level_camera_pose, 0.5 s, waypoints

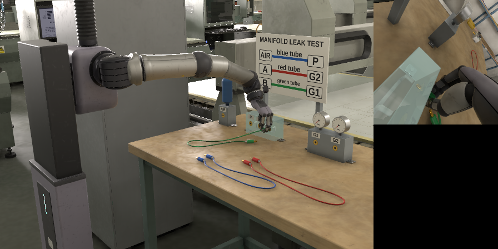R 280 518 1648, -3 100 7, 47 8 -88, 6, tips 8 29 104, 14 49 105, 3 48 105, -8 37 47. Base. Camera 569, -1 29 96, 100 4 0
R570630662497600507547508412006t500500500i500500500m500500500r500500500 B500500500

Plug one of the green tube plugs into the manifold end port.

R572629665498600508548508413000t507529486i502481492m501484491
